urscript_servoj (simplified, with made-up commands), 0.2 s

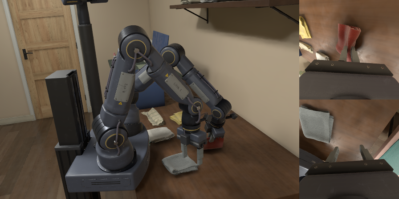R joints -25 24 -15 124 -22 39 -13, 358 -159 140, 0 0 -100, 67 -74 0, 67. L joints -35 63 -21 84 -24 63 54, 476 113 74, -12 46 -88, 23 -85 -48, 12. Torso joints 546. Base. Camera 280 -1063 711, -7 94 -33, 100 5 -8
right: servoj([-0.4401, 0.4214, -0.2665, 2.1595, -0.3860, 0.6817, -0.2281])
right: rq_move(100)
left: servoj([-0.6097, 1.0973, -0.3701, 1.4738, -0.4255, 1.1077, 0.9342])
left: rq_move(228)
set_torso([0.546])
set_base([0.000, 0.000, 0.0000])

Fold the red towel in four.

right: servoj([-0.4739, 0.4149, -0.2887, 2.1788, -0.3842, 0.6678, -0.1370])
left: servoj([-0.6224, 1.1438, -0.3697, 1.4298, -0.4227, 1.1371, 0.9517])
left: rq_move(239)
set_base([0.000, 0.000, -0.0003])
